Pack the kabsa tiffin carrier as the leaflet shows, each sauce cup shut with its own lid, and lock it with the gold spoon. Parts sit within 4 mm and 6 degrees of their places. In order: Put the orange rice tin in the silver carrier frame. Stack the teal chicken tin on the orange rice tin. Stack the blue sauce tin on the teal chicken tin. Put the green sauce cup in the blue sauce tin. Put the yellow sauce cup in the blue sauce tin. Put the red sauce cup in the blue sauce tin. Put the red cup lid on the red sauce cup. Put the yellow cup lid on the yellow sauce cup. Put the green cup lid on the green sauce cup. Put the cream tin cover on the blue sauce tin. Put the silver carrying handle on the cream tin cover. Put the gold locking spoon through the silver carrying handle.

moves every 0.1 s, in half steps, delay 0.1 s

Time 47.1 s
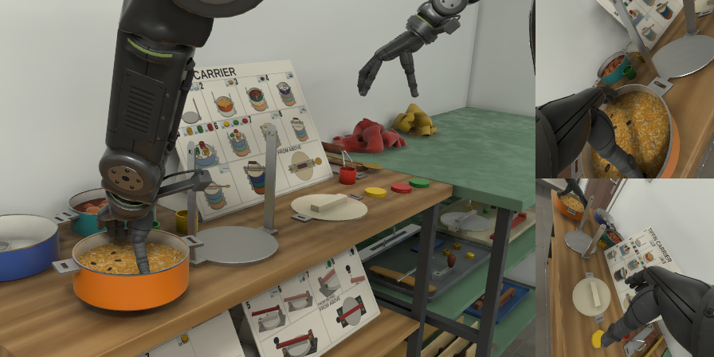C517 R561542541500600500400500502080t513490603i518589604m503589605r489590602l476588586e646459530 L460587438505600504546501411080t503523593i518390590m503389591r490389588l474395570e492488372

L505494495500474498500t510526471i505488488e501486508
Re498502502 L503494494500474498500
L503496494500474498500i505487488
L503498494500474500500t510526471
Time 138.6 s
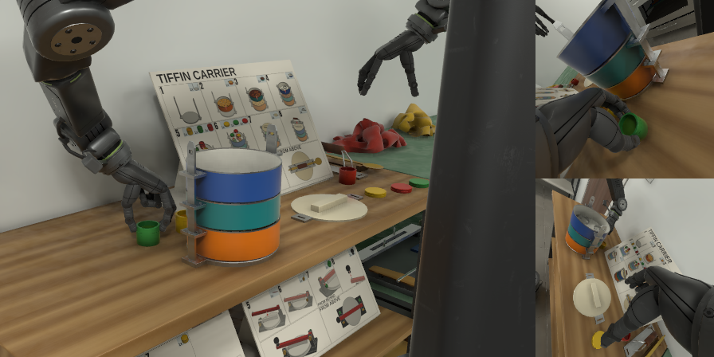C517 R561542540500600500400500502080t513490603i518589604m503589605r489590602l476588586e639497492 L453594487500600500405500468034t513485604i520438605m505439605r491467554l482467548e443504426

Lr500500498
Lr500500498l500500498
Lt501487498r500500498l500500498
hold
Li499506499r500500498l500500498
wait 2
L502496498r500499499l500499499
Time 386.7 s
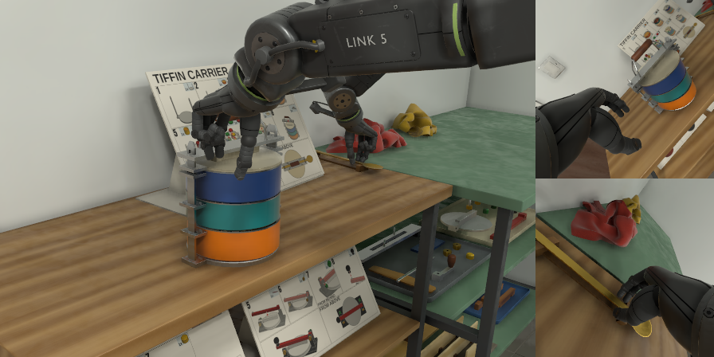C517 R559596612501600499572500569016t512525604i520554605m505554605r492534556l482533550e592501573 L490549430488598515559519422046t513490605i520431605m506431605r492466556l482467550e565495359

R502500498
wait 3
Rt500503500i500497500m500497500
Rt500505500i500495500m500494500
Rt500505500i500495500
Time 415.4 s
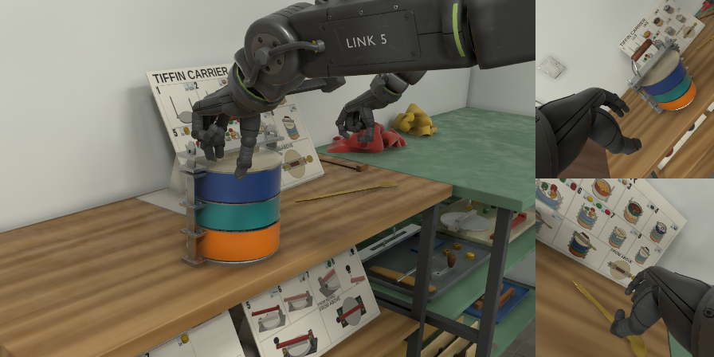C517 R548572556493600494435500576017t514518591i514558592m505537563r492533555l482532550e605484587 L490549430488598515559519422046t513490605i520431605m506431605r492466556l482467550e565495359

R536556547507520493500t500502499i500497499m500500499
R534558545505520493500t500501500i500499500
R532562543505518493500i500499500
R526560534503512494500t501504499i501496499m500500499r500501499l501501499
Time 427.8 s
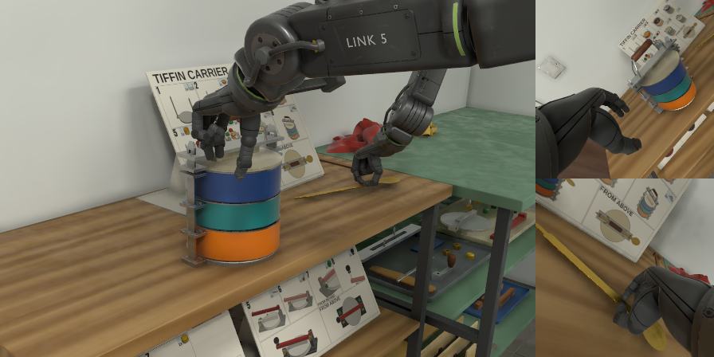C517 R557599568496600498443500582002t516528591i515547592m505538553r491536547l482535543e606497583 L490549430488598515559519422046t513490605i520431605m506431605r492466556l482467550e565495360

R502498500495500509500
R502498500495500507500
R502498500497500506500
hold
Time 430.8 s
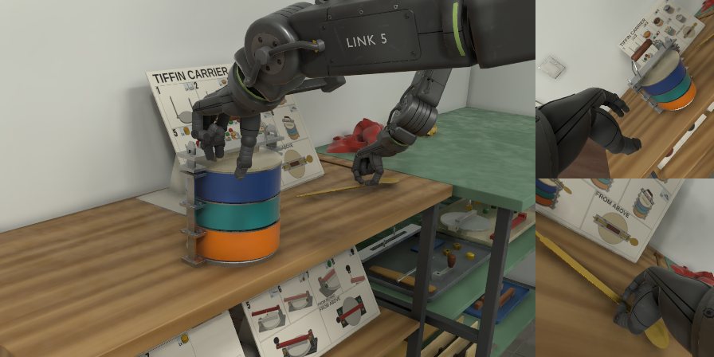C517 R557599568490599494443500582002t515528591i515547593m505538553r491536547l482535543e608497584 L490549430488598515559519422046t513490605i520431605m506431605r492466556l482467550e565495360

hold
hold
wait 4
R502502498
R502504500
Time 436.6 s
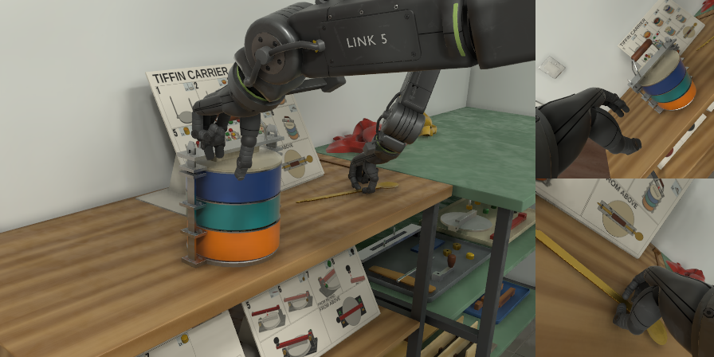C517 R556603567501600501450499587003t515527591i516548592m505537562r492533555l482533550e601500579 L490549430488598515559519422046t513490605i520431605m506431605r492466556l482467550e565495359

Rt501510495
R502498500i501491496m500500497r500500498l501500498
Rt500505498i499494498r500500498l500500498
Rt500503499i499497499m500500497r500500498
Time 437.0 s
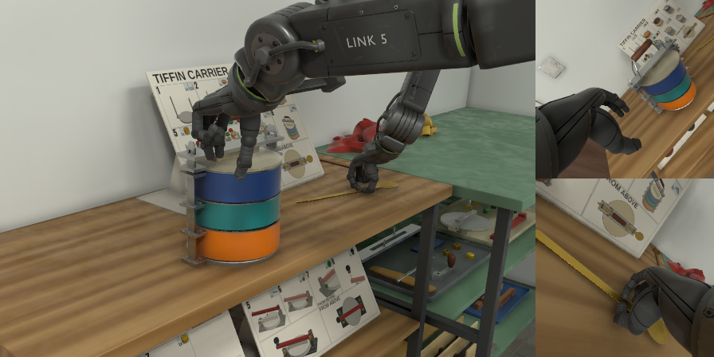C517 R556603567501600501450499587001t515528590i518547591m505537559r492534553l483533548e601500579 L490549430488598515559519422046t513490605i520431605m506431605r492466556l482467550e565495359

Rm500500499r500501498l500501499
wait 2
Rm500500501r500500501l500500501
R504500503
hold
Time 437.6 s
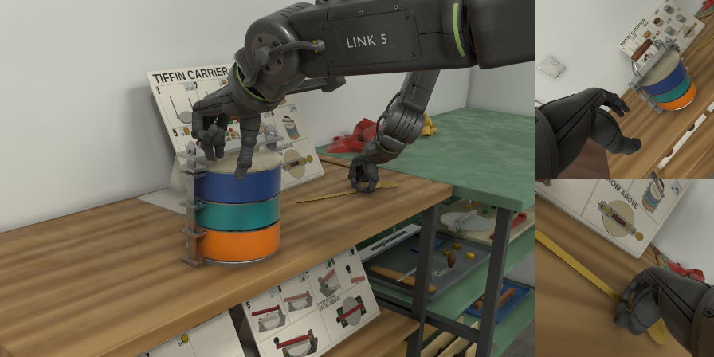C517 R556603567501600501450499587001t515528590i516547591m505537557r492535550l482534546e601500579 L490549430488598515559519422046t513490605i520431605m506431605r492466556l482467550e565495359

hold
R502502500
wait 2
R502498500
R502498500498500502500
R502494500497500504500
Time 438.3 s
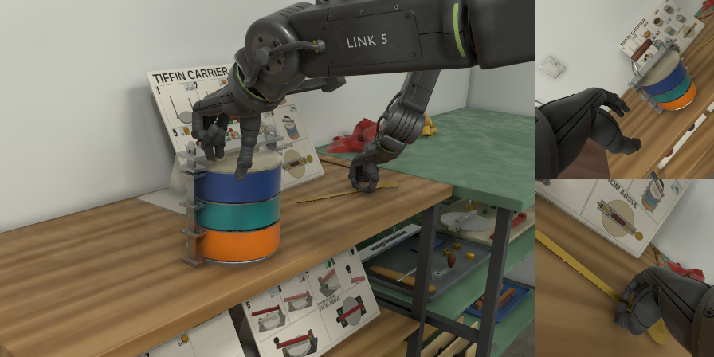C517 R556603567501600501450499587001t515528590i516547591m505537558r492534551l482534547e601500579 L490549430488598515559519422046t513490605i520431605m506431605r492466556l482467550e565495359

R502490498497500506500
R502488498497500506500
R502486498497500506500
R502486500497500506500
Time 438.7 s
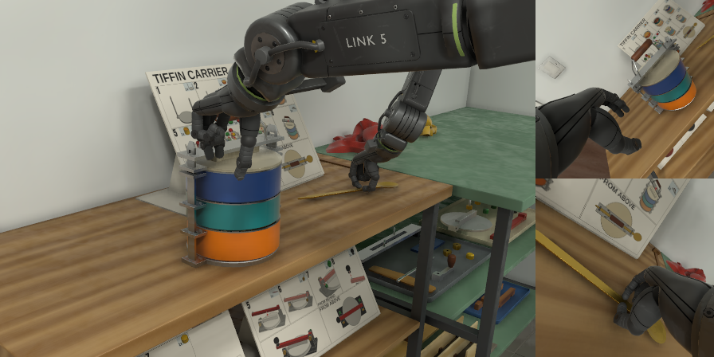C517 R556602567498600500450500587001t515528590i516547591m505537558r492534551l482534547e603500580 L490549430488598515559519422046t513490605i520431605m506431605r492466556l482467550e565495359

R504486501497500506500
R504488501497500504500
R504492501497500504500
hold
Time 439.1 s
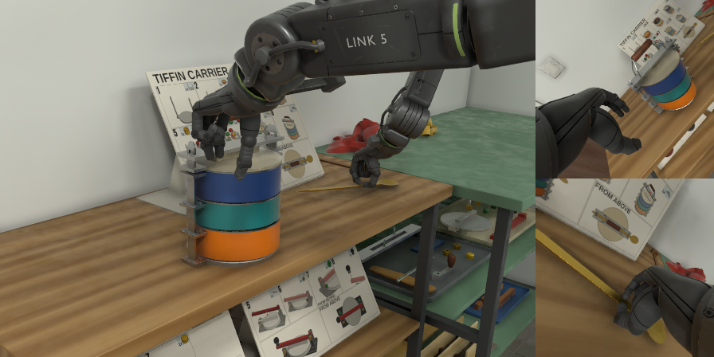C517 R556600567495600498450499587001t515528590i516547591m505537558r492534551l482534547e604498582 L490549430488598515559519422046t513490605i520431605m506431605r492466556l482467550e565495359

hold
hold
Rt502503499
hold
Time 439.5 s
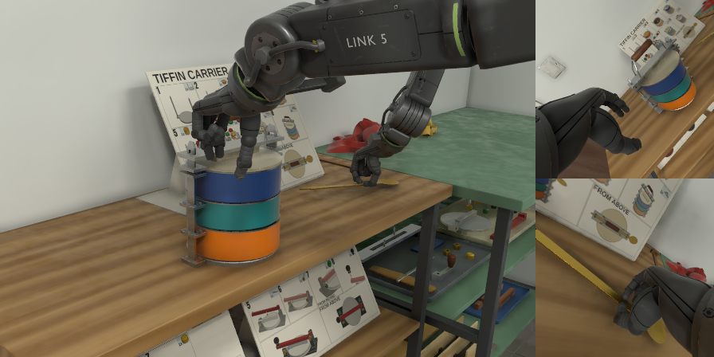C517 R556599567494600497450500587001t515528590i516547591m505537558r492534551l482534547e605498582 L490549430488598515559519422046t513490605i520431605m506431605r492466556l482467550e565495359

hold
Rt501505498i500495498
Rt500506498
Rt501507497i501495498r500500499l500500499
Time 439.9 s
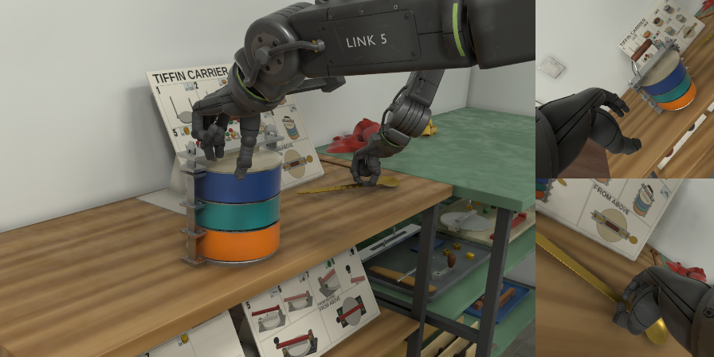C517 R556599567495600497450500587001t516528591i516546591m505537558r492534551l482534547e605498582 L490549430488598515559519422046t513490605i520431605m506431605r492466556l482467550e565495359

Rt501509497i501495498m500500499
Rt501509495i501494497
Rt501510495i501493497m500500498r500501499l500501499
Rt501511494i501492497
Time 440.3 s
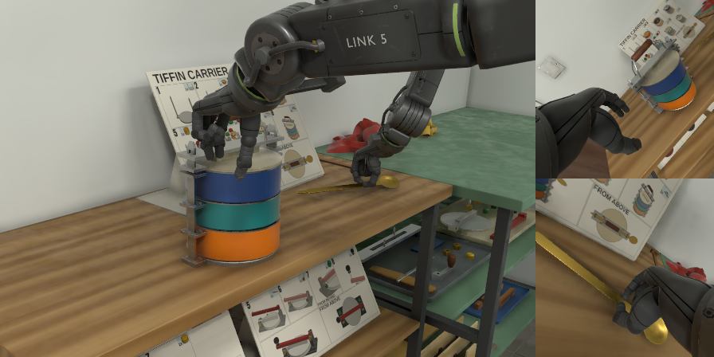C517 R556599567495600497450500587001t516528592i516545591m505537557r492534551l482534546e605498582 L490549430488598515559519422046t513490605i520431605m506431605r492466556l482467550e565495359

hold
Rt501513493i501492496m500501499r499501498l500500499
Rt501514491i502492495m500501498
hold
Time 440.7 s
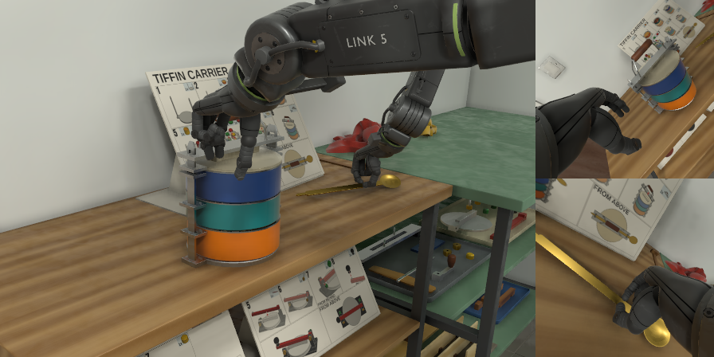C517 R556599567495600497450500587000t516528592i516544591m505537555r492535550l482535545e605498582 L490549430488598515559519422046t513490605i520431605m506431605r492466556l482467550e565495359

Rt501515490i502491495r500500499l500501499
hold
hold
Rt501514491i502492497m500500499r500501499l500500499
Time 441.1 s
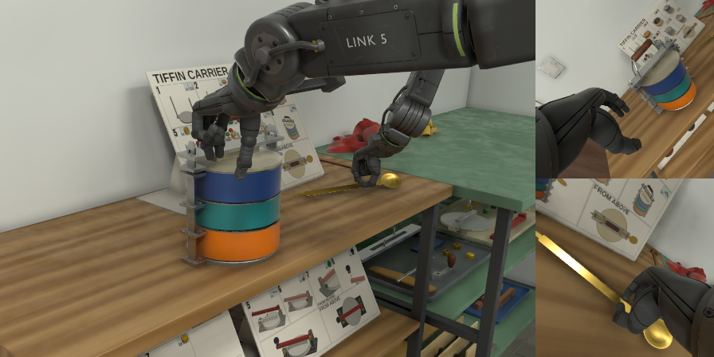C517 R556599567495600497450500587001t516528592i516544590m505538554r491536548l481535544e605498582 L490549430488598515559519422046t513490605i520431605m506431605r492466556l482467550e565495359

hold
hold
hold
hold
hold
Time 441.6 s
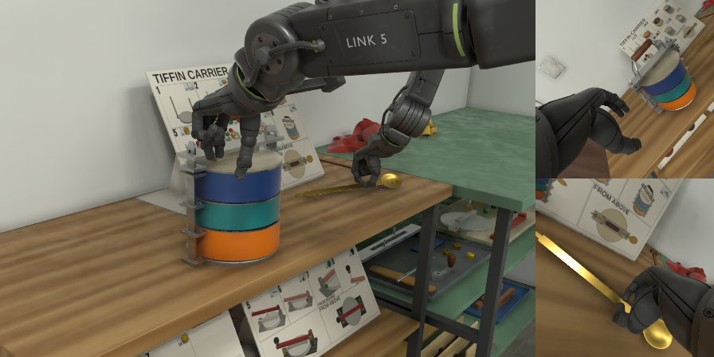C517 R556599567495600497450500587001t516528593i516544590m505538553r491537547l481535543e605498582 L490549430488598515559519422046t513490605i520431605m506431605r492466556l482467550e565495359

hold
Rt501515490
hold
hold
Ri501493497
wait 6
Rt501516489i501494498
hold
hold
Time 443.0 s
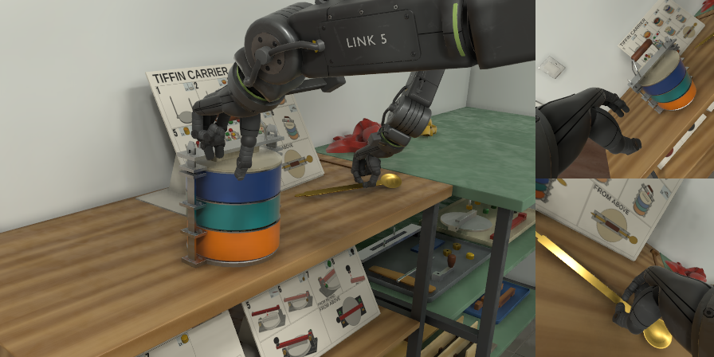C517 R556599567495600497450500587001t516528592i516544590m505538553r491537547l481535543e605498582 L490549430488598515559519422046t513490605i520431605m506431605r492466556l482467550e565495359

hold
hold
hold
hold
hold
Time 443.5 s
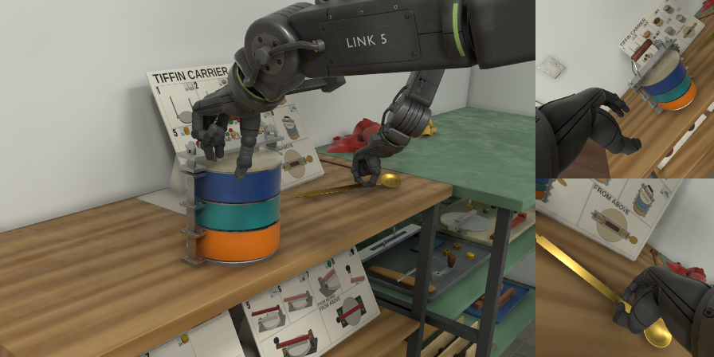C517 R556599567495600497450500587001t516528592i516544591m505538553r491537547l481535543e605498582 L490549430488598515559519422046t513490605i520431605m506431605r492466556l482467550e565495359

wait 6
Rt501516488i501494499
hold
hold
Ri501492496
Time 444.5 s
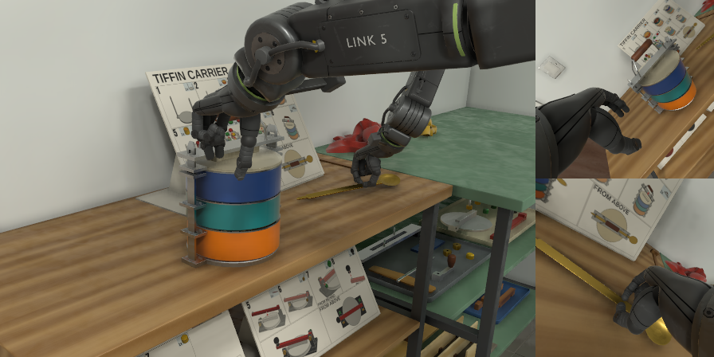C517 R556599567495600497450500587001t516529592i516546593m505538553r491537547l481535543e605498582 L490549430488598515559519422046t513490605i520431605m506431605r492466556l482467550e565495359

hold
Ri502489494
hold
hold
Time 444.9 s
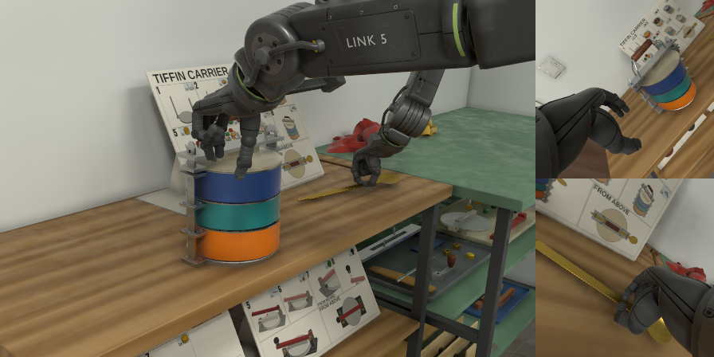C517 R556599567495600497450500587000t515529591i516547593m505538553r491537547l481535543e605498582 L490549430488598515559519422046t513490605i520431605m506431605r492466556l482467550e565495359

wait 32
Rt502514490
hold
hold
R500498500498500500500
R500496500494498497500
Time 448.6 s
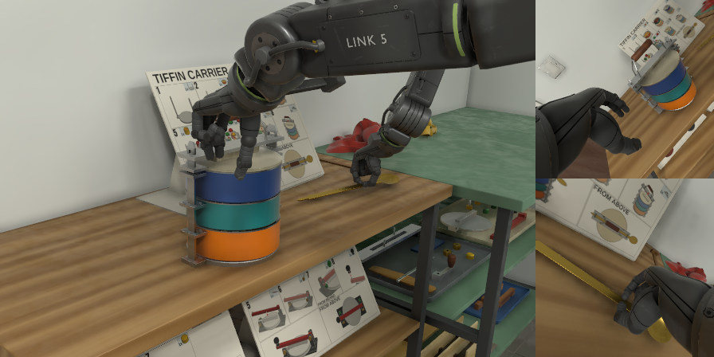C517 R556599567495600497450500587000t516529591i516547593m505538553r491537547l481535543e605498582 L490549430488598515559519422046t513490605i520431605m506431605r492466556l482467550e565495359

R500496500490496497500
R500494500489494494500
R502494500485494494500
R502494500483494494500
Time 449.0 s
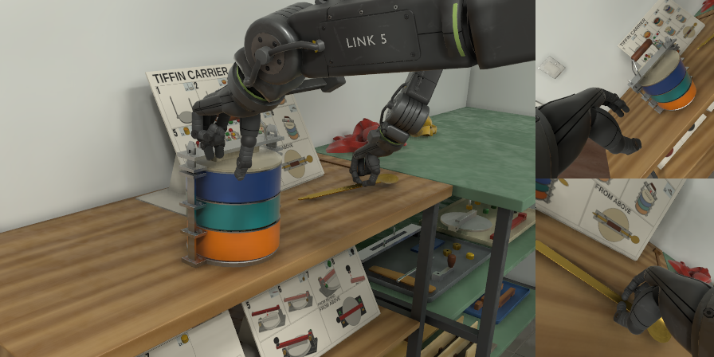C517 R556599567496600493449504586000t516529591i516547593m505538553r491537547l481535543e605497583 L490549430488598515559519422046t513490605i520431605m506431605r492466556l482467550e565495359

R502494500483494494500
R500494500483494494500
R502494500483494492500
R502494500481494491500
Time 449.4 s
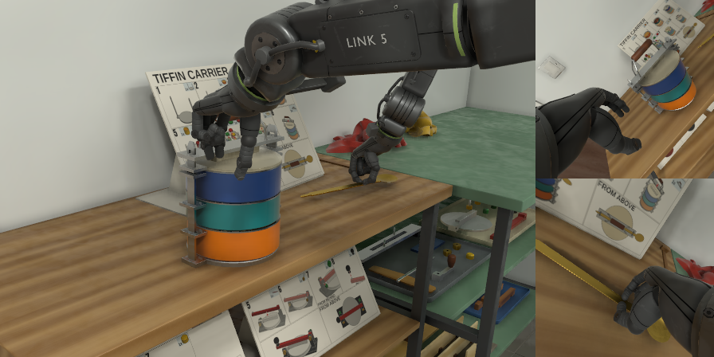C517 R556598566501599483446515583000t516529591i516547593m505538553r491537547l481535543e607494585 L490549430488598515559519422046t513490605i520431605m506431605r492466556l482467550e565495359

R500494500481494493500e497480506
R500494500483494494500
R502494502485494494500
R502496502489494494500
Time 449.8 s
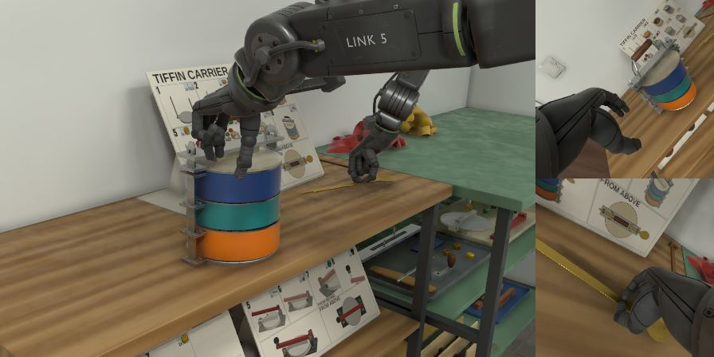C517 R556598566506596473444526579000t516529591i516547593m505538553r491537547l481535543e607491586 L490549430488598515559519422046t513490605i520431605m506431605r492466556l482467550e565495360

R502496500490496497500
hold
R502496500
R502498500
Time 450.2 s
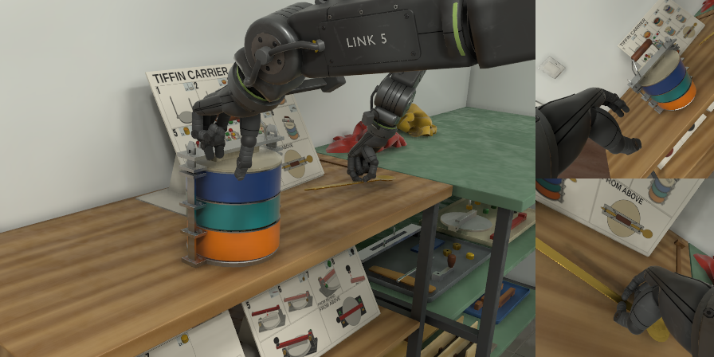C517 R556597566509594467443532576000t516529591i516547593m505538553r491537547l481535543e607490586 L490549430488598515559519422046t513490605i520431605m506431605r492466556l482467550e565495360

hold
hold
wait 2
Rt502514491i502489494
hold
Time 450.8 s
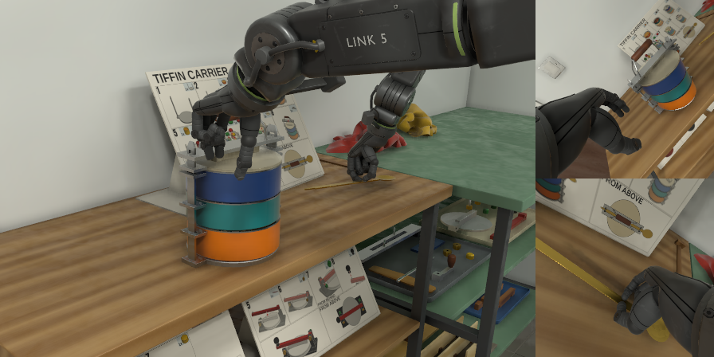C517 R556597566509594467443532576000t516529591i516547593m505538553r491537547l481535543e607489586 L490549430488598515559519422046t513490605i520431605m506431605r492466556l482467550e565495360

hold
hold
hold
hold
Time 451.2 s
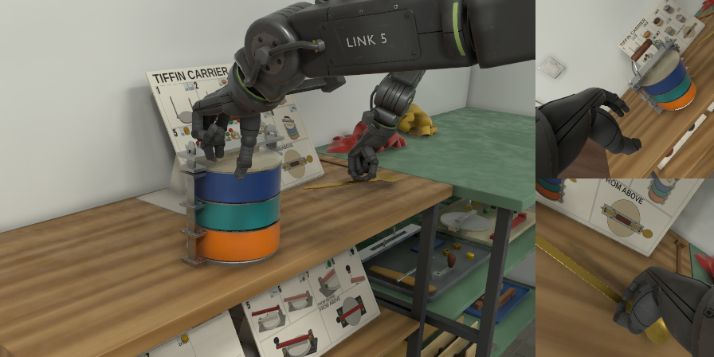C517 R556597566509594467443532576000t516528592i516545591m505538553r491537547l481535543e607490586 L490549430488598515559519422046t513490605i520431605m506431605r492466556l482467550e565495360

hold
hold
Rt502515490i502491496
hold
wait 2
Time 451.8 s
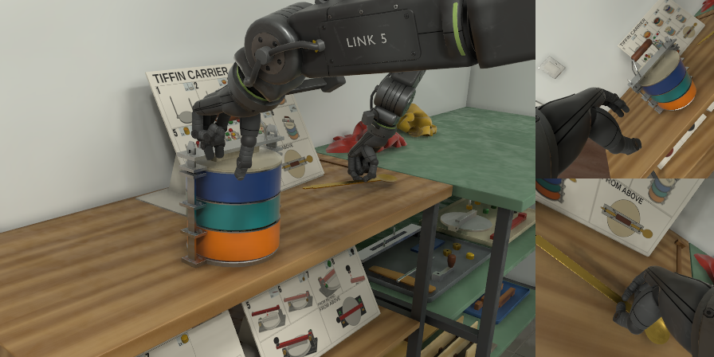C517 R556597566509594467443532576000t516528592i516545592m505538553r491537547l481535543e607490586 L490549430488598515559519422046t513490605i520431605m506431605r492466556l482467550e565495360

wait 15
Rt501515489i501492497
hold
hold
hold
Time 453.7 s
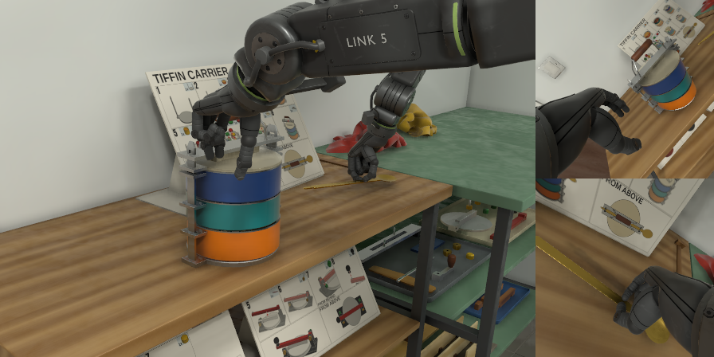C517 R556597566509594467443532576000t516529592i516545592m505538553r491537547l481535543e607490586 L490549430488598515559519422046t513490605i520431605m506431605r492466556l482467550e565495360

hold
hold
hold
hold
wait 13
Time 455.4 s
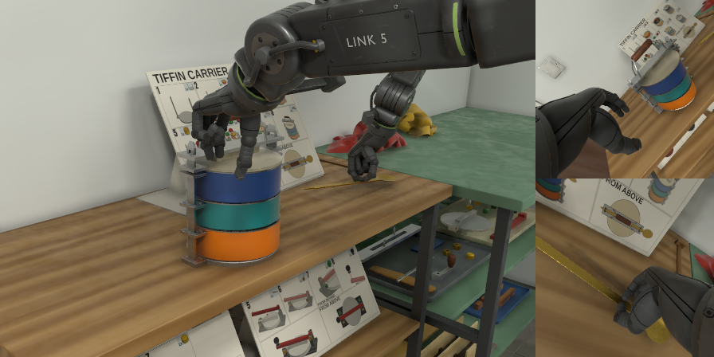C517 R556597566509594467443532576000t516529592i516546592m505538553r491537547l481535543e607490586 L490549430488598515559519422046t513490605i520431605m506431605r492466556l482467550e565495360

R500496498
R501492496
R499486494500498500500
R497482492
R493476489498496498500
R490470486
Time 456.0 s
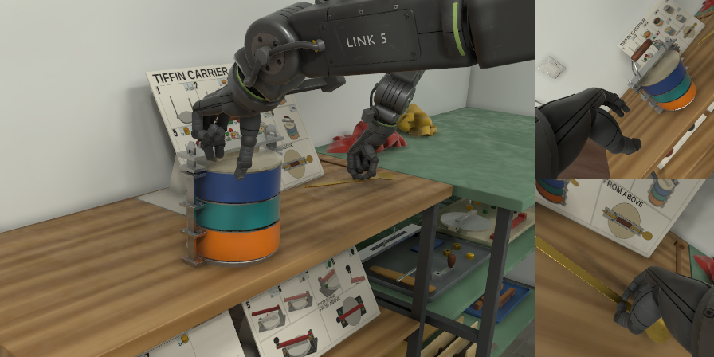C517 R556595565509594467443532575000t516529592i516546592m505538553r491537547l481535543e607489587 L490549430488598515559519422046t513490605i520431605m506431605r492466556l482467550e565495360

R488466482498496498500
R489464478498496498500
R489462478498496498500
R489462476498494498500
